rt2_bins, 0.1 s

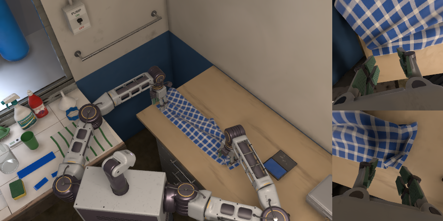R 349 -429 70, 5 9 -99, -67 -73 -10, 59. L 675 -42 69, -2 2 -100, -63 -78 0, 58. Camera -521 -360 1552, 61 14 -78, 13 -99 -8

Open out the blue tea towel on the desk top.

0 128 129 119 129 128 128 121 129 128 119 129 128 127 123
